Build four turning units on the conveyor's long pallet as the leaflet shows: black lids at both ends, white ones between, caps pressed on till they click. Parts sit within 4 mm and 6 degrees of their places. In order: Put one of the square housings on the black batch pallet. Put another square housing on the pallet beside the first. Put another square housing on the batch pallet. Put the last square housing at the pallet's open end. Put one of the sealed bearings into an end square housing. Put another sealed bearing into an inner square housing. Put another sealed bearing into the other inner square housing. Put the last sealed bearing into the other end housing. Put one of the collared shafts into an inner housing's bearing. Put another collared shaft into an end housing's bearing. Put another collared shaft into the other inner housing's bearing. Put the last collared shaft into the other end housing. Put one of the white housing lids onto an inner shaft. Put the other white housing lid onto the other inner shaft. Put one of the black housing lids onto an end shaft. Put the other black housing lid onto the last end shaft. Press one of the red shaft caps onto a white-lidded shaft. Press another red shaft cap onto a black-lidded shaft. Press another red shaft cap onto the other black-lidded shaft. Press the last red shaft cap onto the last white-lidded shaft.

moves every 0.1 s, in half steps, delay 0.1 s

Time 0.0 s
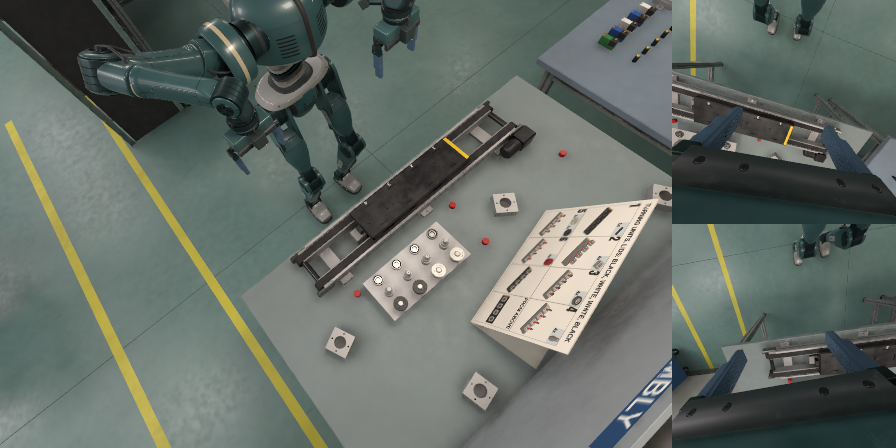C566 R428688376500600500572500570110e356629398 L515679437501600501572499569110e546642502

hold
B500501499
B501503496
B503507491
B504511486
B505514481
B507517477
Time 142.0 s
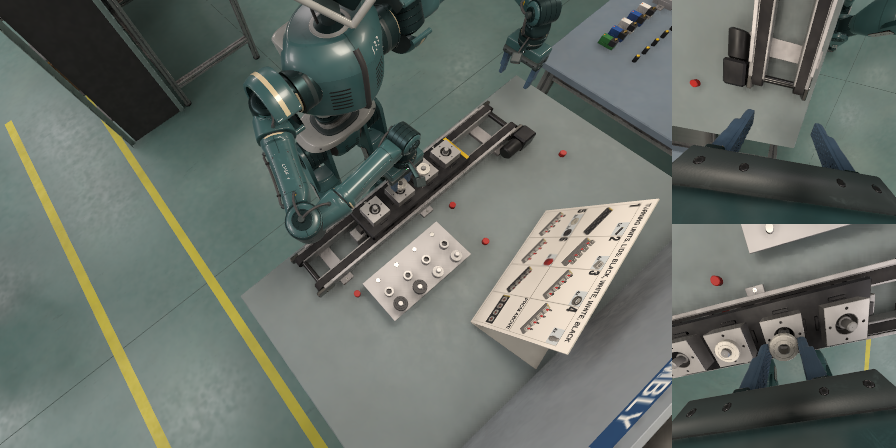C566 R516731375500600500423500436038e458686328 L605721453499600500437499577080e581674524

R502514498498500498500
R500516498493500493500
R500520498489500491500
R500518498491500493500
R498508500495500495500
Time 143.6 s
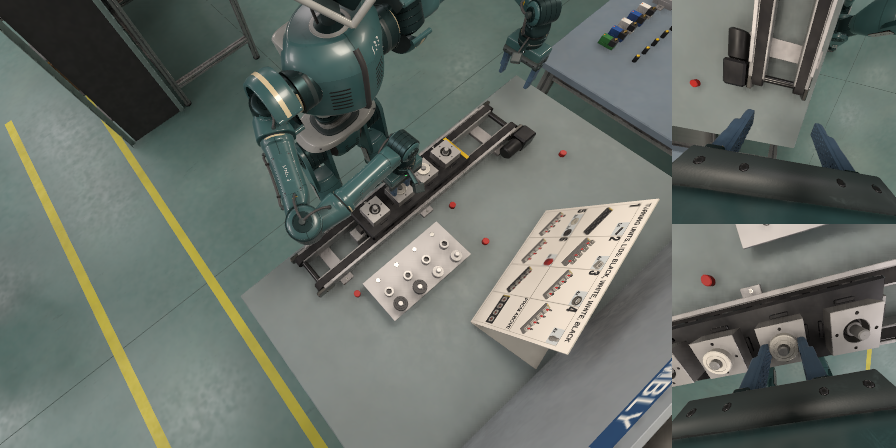C566 R516737375500600500423500436038e457689328 L605721453499600500437499577080e581674524

hold
hold
hold
hold
R500482500
R501462494
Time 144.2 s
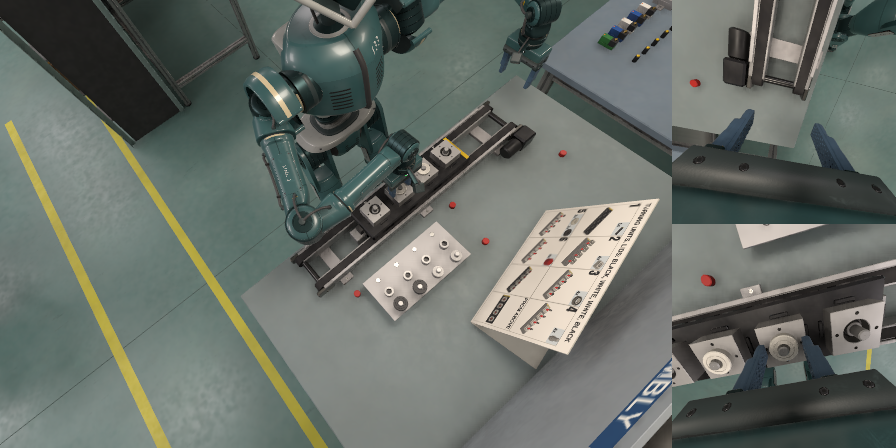C566 R516736375500600500423500436049e457689328 L605721453499600500437499577080e581674524

R500456468
R500464437
R499482413
R496500401
R493510394
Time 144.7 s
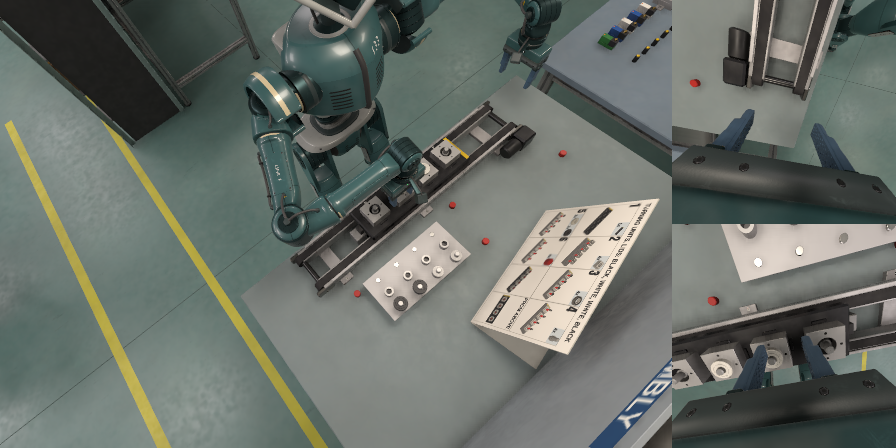C566 R516729358500600500423500436049e448684325 L605721453499600500437499577080e581674524

R493510394
R493510396
R494510399
R495510397
R495510395
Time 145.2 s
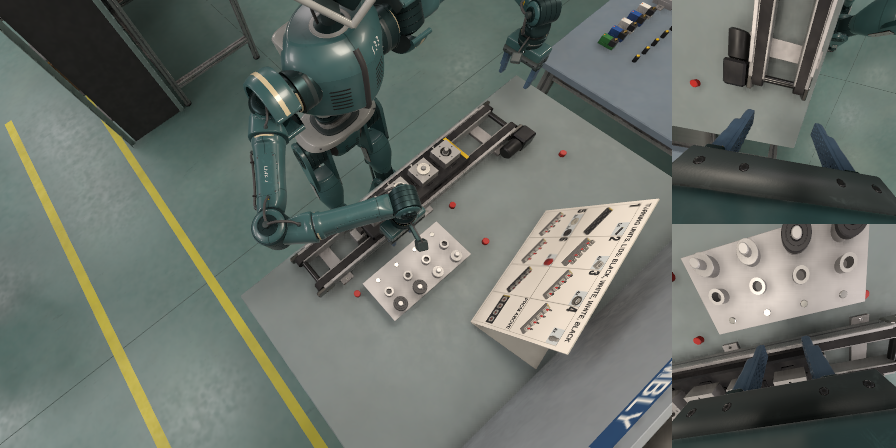C566 R514732330500600500423500436049e439683324 L605721453499600500437499577080e581674524

R495508395
R495506397
R492510398
R492514404
R494520419
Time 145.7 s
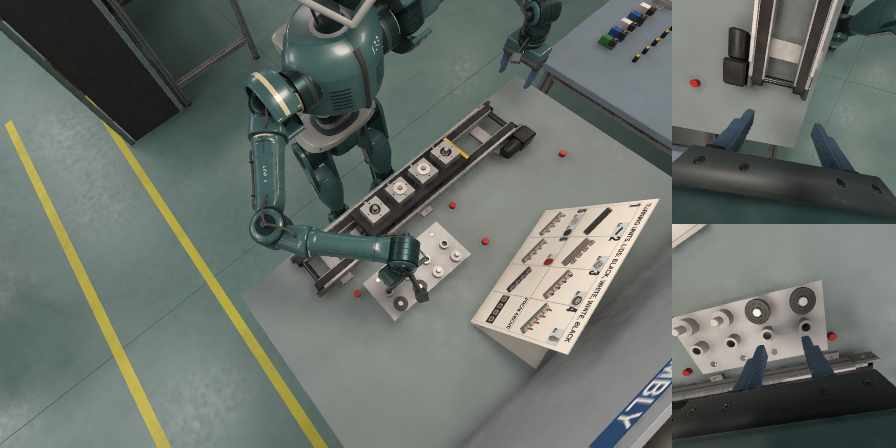C566 R511735302500600500423500436049e440682324 L605721453500600500437499577080e581674524

R498522437
R501522458
R501518472
R500510486
hold
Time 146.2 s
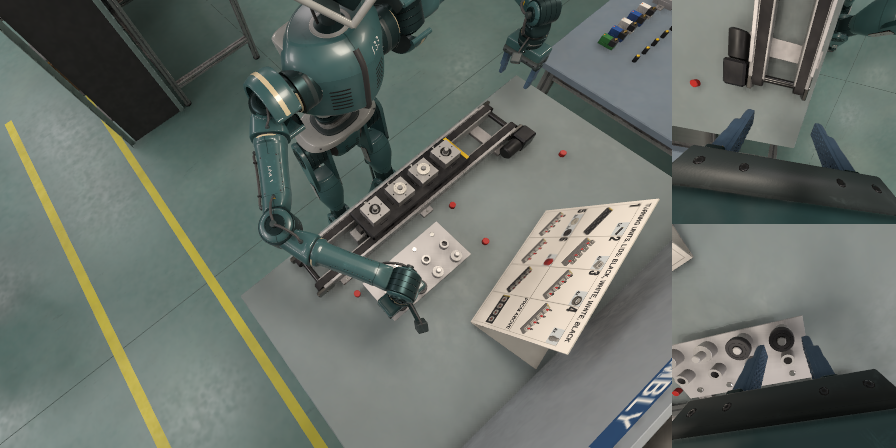C566 R511740291500600500423500436049e444683324 L605721453499600500437499577080e581674524

hold
hold
hold
R506514503
R509526507
R507528507
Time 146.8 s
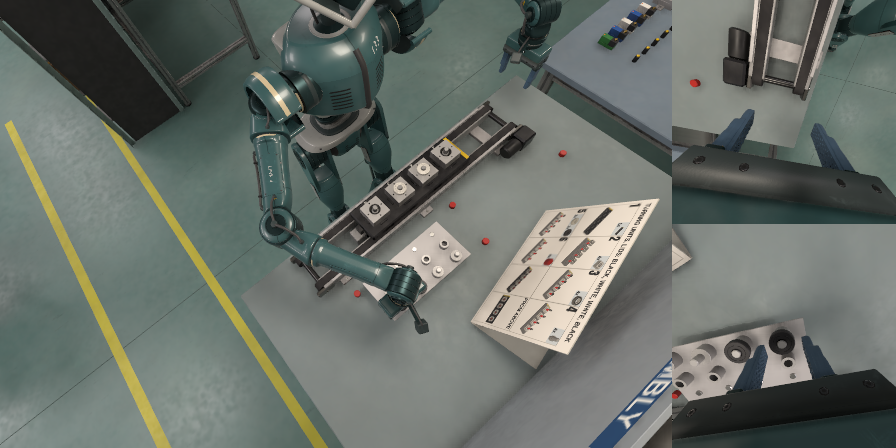C566 R512742292500600500423500436049e445685325 L605721453499600500437499577080e581674524

R503520504
R502512502
hold
R500500500
hold
R500500500500500500477
hold
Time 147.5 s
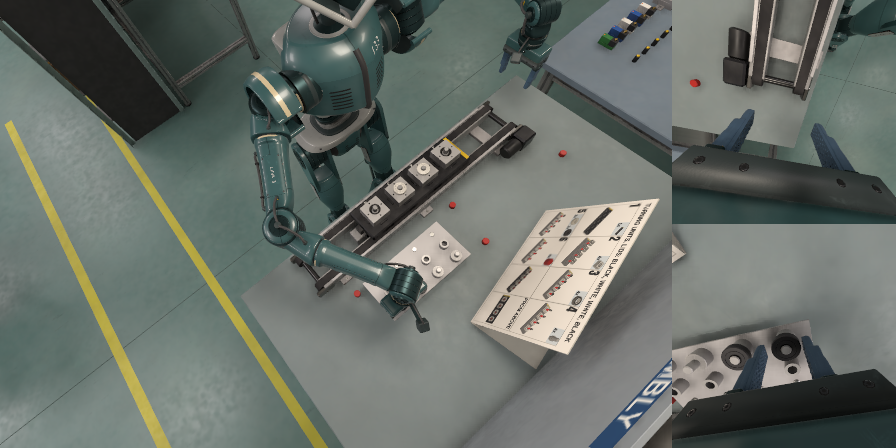C566 R512745293500600500423500436049e445686325 L605721453499600500437499577080e581674524

hold
hold
hold
hold
R502478502
R504454502
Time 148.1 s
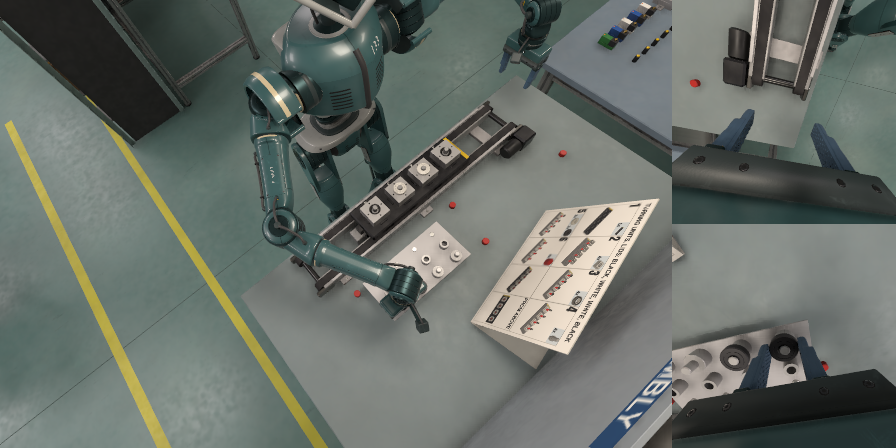C566 R512745292500600499423499436038e445685325 L605721453499600500437499577080e581674524

R506426503500500498500
R505414509
R491440541
R480474580e452490494
R473494601
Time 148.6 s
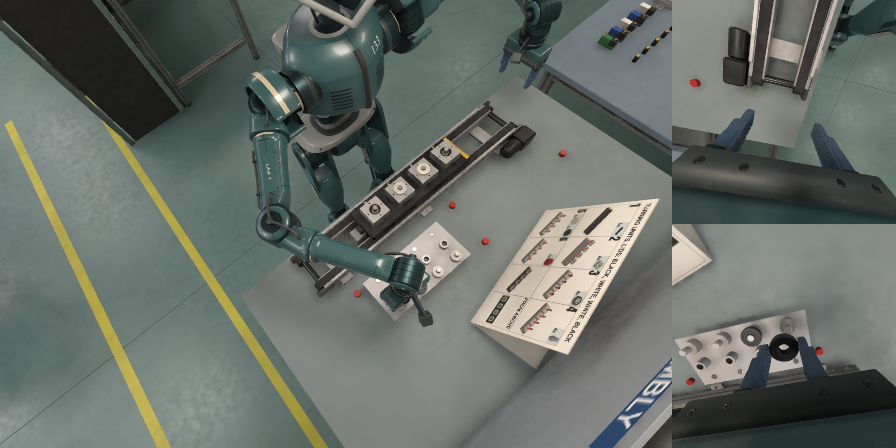C566 R512729299501600499423500436038e439679324 L605721453499600500437499577080e581674524

R471498607
R474502610
R479502608
R479504606
R475504606
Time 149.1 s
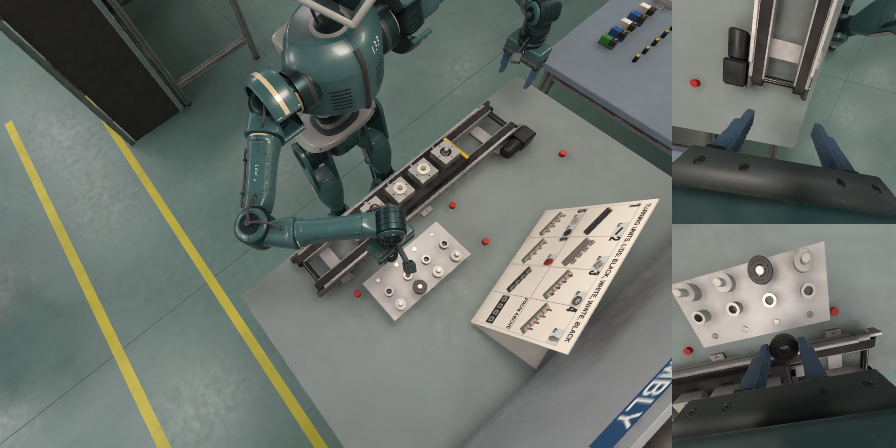C566 R505728327501600499423500436038e430681324 L605721453499600500437499577080e581674524

R473502605
R475502604
R478504594
R480508580
R485508557
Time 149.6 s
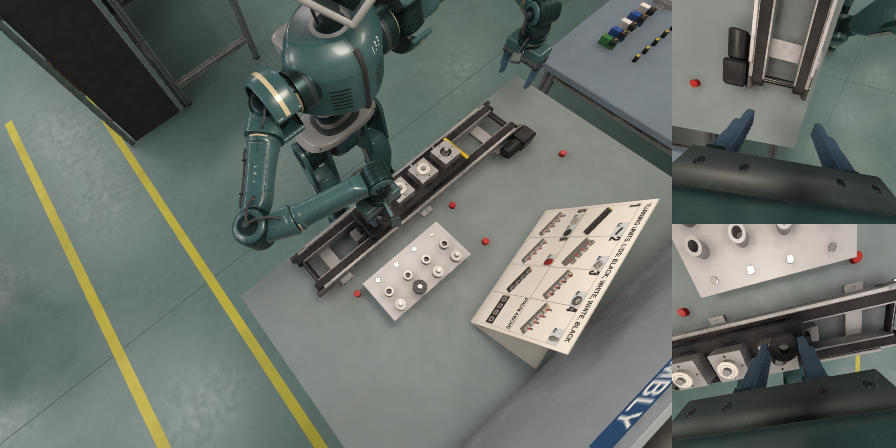C566 R499729353501600499423500436038e430683324 L605721453499600500437499577080e581674524

R492506535e506498499
R496504516
hold
R500500500
hold
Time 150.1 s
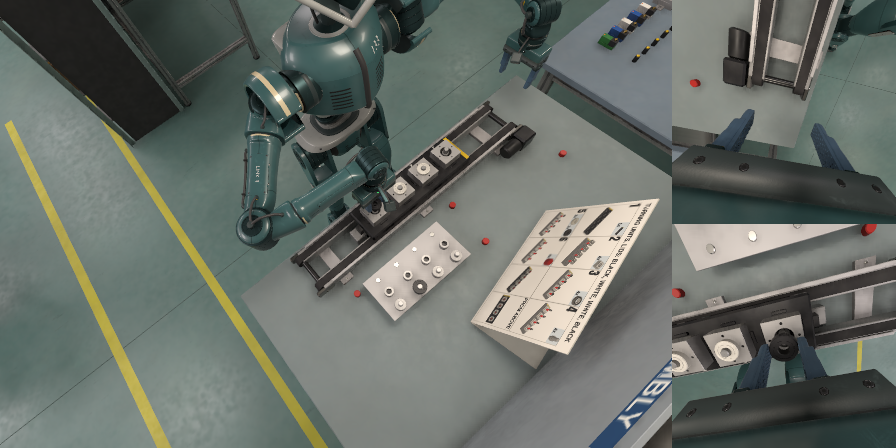C566 R497730360500600500423500436038e431683324 L605721453499600500437499577080e581674524

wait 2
R498510502
R498518504
R498518502
R500514500
R500516500493500495500
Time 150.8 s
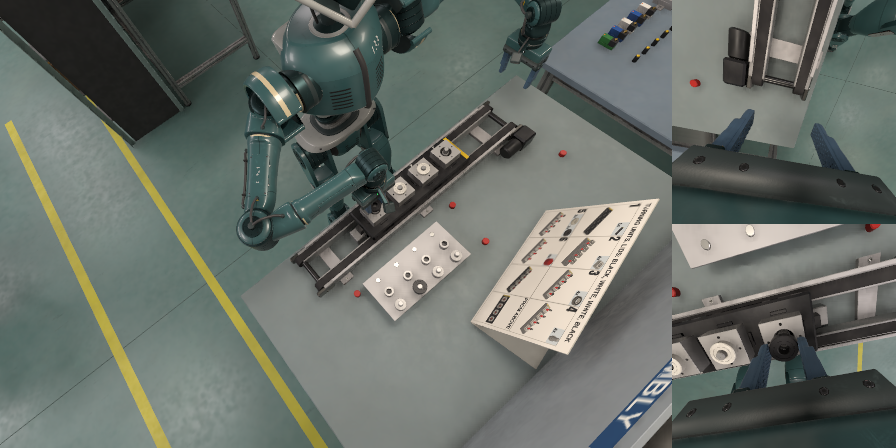C566 R497733360501600500423500436038e430684324 L605721453499600500437499577080e581674524

R500522500487500490500
R500518500491500491500
R500510500497500496500
R496506501
R496506503
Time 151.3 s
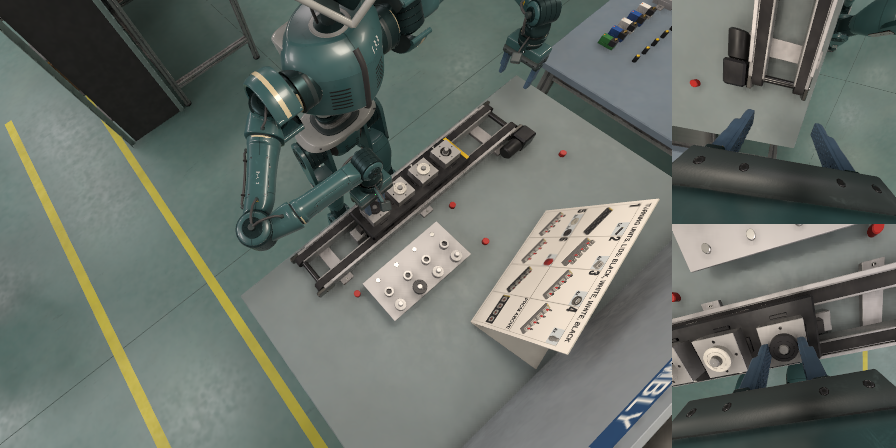C566 R497737360506600493423500436038e429686325 L605721453499600500437499577080e581674524

R498506502507500507500
R500508500515500512500
R500506500511500509500
hold
hold
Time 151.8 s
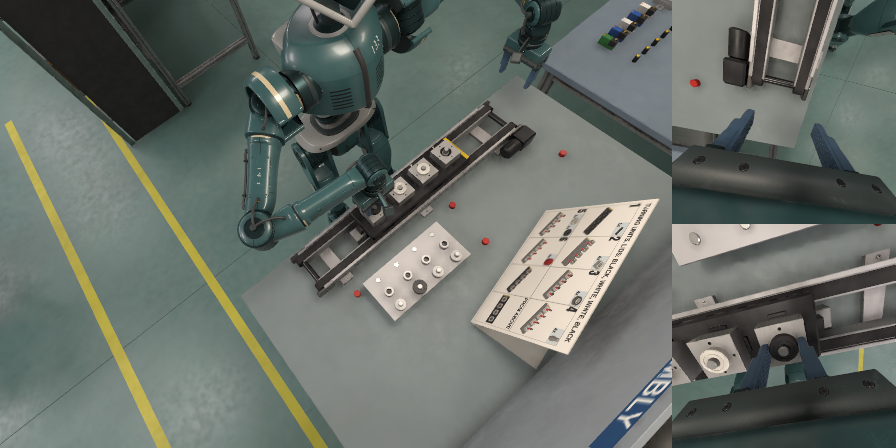C566 R497738360500600499423500436038e430687325 L605721453499600500437499577080e581674524

R500504500500500500514
R500504500500500500511
hold
hold
hold
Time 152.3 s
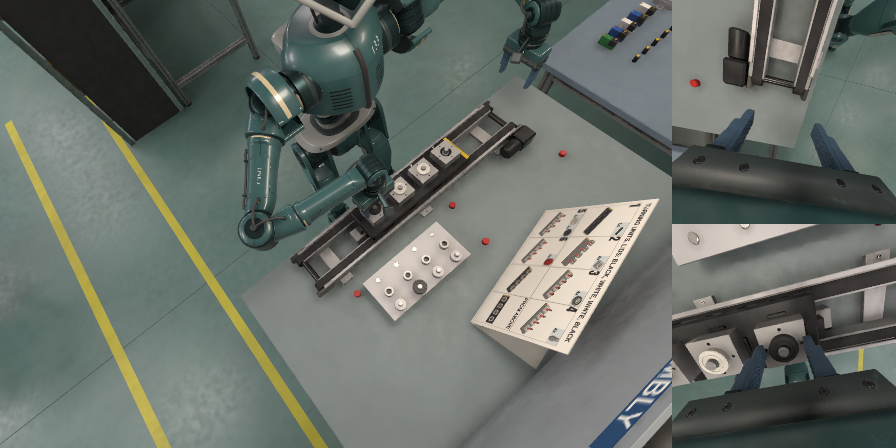C566 R497738360500600499423500436052e430687325 L605721453499600500437499577080e581674524

hold
hold
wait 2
R500482498
R505466491
R519468462
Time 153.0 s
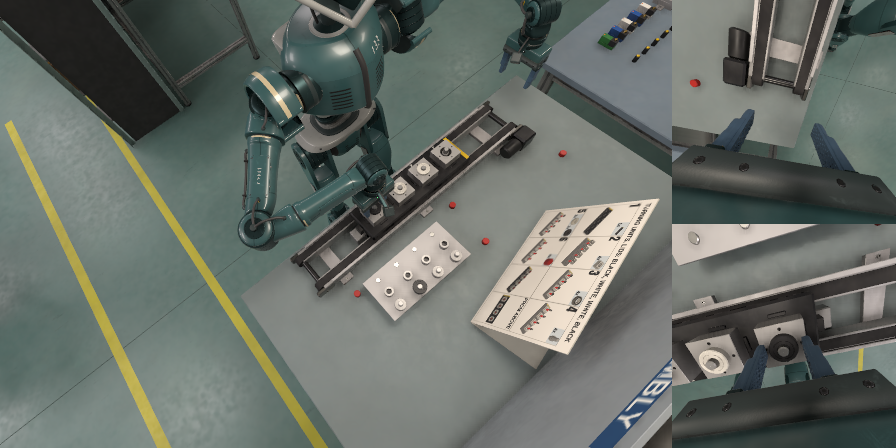C566 R497736360500600499423500436049e430685324 L605721453499600500437499577080e581674524

R534484434
R545496415
R548502407
R548504405
R548506405
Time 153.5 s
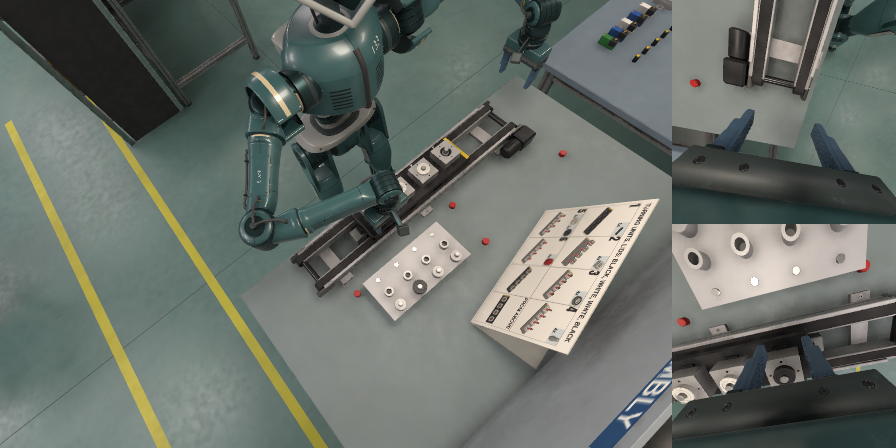C566 R507733340500600500423500436049e434683324 L605721453500600500437499577080e581674524

R548508407
R548508407
R547508409
R547510415
R537516426
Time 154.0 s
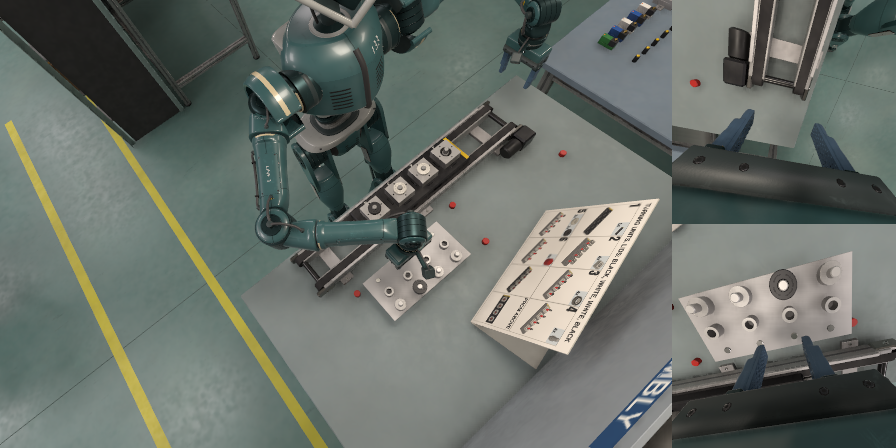C566 R519735315500600500423500436049e446683325 L605721453500600500437499577080e581674524

R529522441
R521522460
R513518477
R505512489
hold
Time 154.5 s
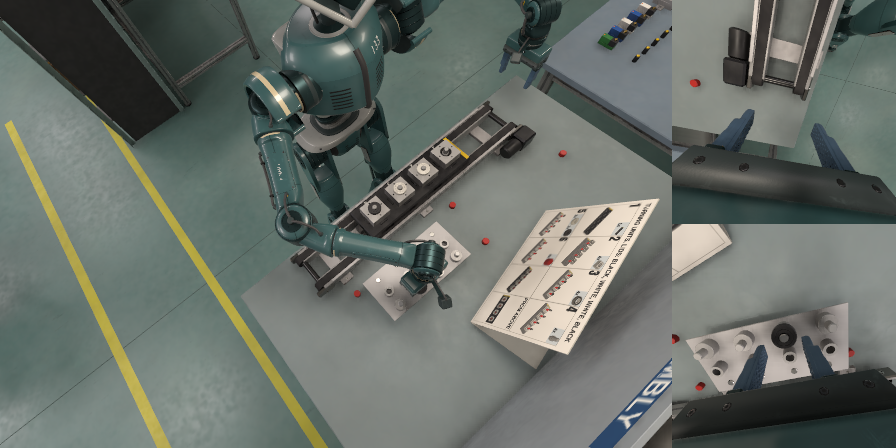C566 R525739304500600500423500436049e454684326 L605721453500600500437499577080e581674524

hold
hold
hold
R500512496
R501524494
R500526496
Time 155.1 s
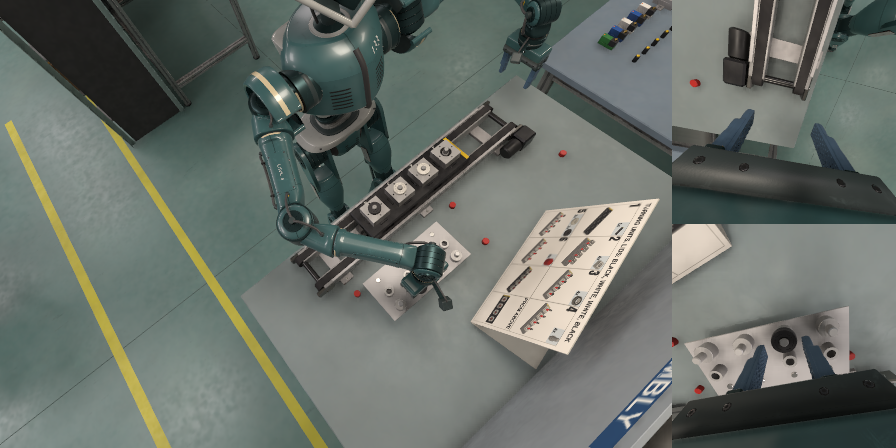C566 R525742303500600499423500436049e454685327 L605721453499600500437499577080e581674524

R500518500
R500510502
R500504500
hold
hold
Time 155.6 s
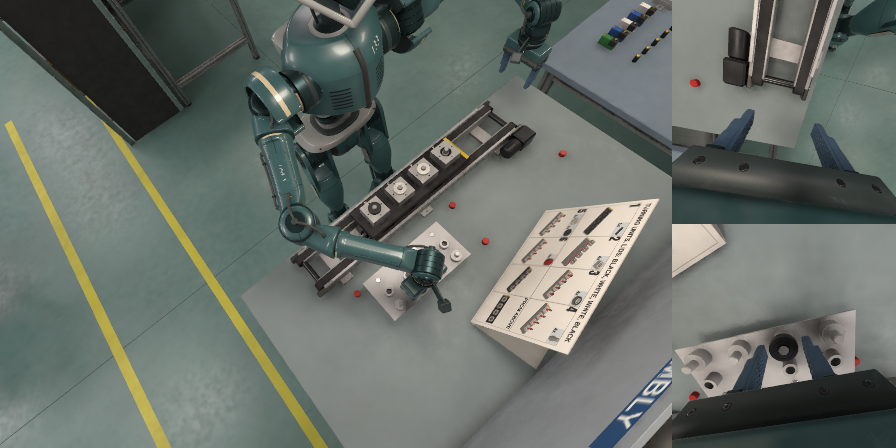C566 R525745303500600499423500436049e454686327 L605721453499600500437499577080e581674524

R500500500500500500477
hold
hold
hold
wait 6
R500480498
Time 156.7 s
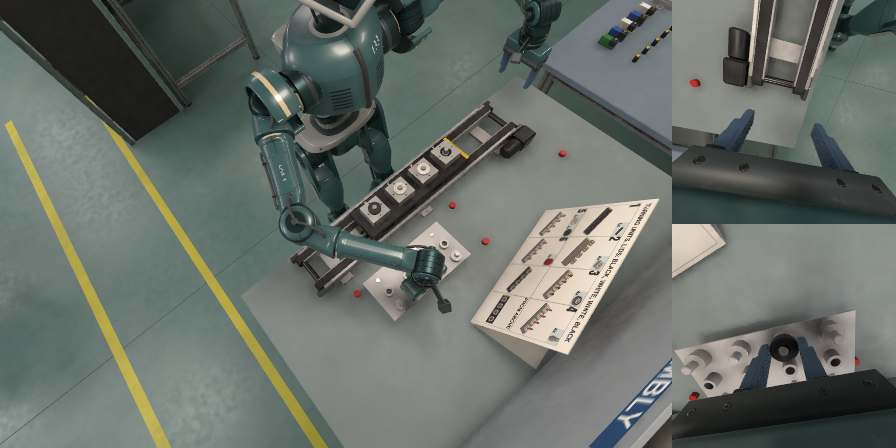C566 R525745303500600499423500436038e454686327 L605721453499600500437499577080e581674524

R500456498
R502428500
R505418511
R514440546
R524474584
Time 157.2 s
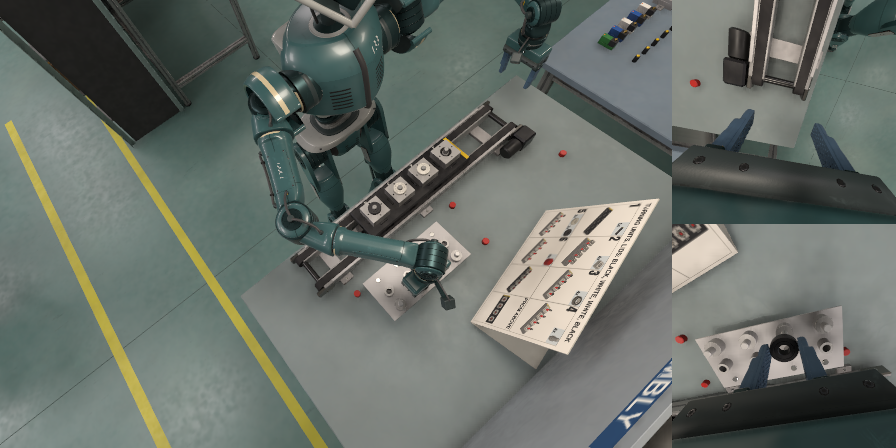C566 R526730305501600499423500436038e454680326 L605721453499600500437499577080e581674524

R529494608
R530498615e517502506
R528500612e527498507
R527500604e531500510
R523504604e536512515
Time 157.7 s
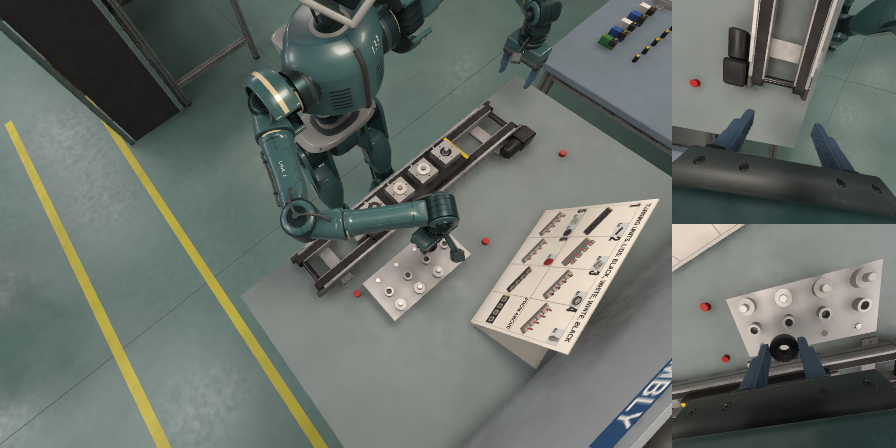C566 R534728333500600499423499436038e460680328 L605721453499600500437499577080e581675524

R521506605e538510517
R522504603
R524498602
R527500604
R529502604
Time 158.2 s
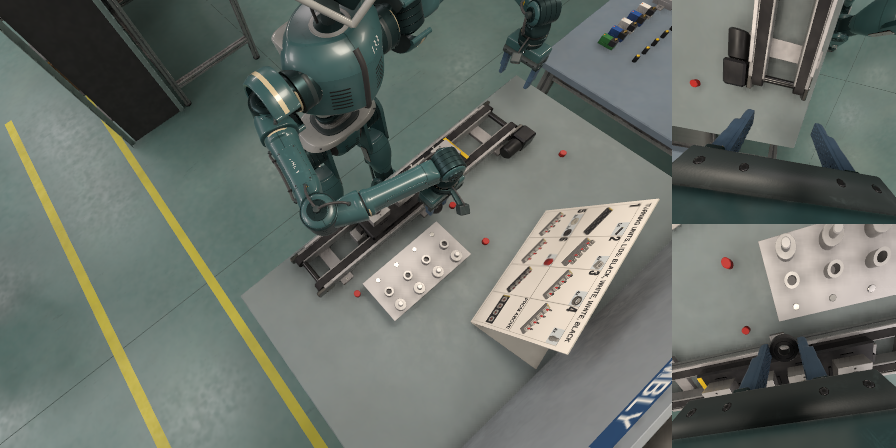C566 R540729360500600499423500436038e472682334 L605721453499600501437499577080e581674524

R529502606
R529502606
R527500606
R526500602
R523500591
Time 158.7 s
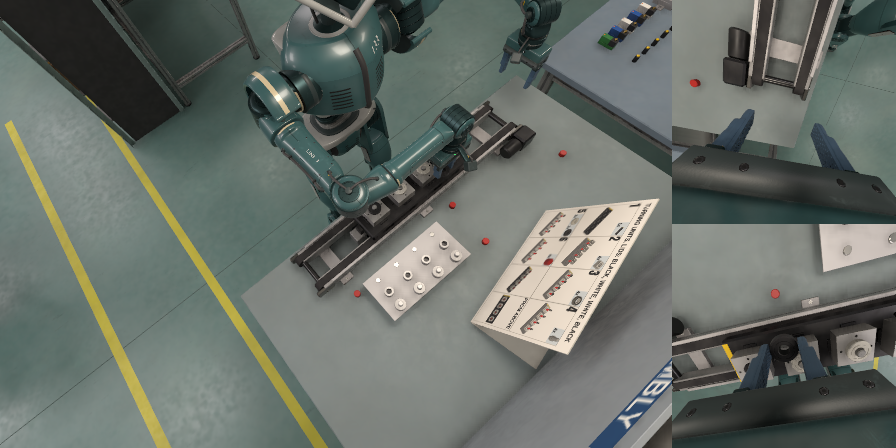C566 R548729389500600499423499436038e489682346 L605721453499600501437499577080e581674524

R520500579
R515502556
R510506533
R504504515
hold
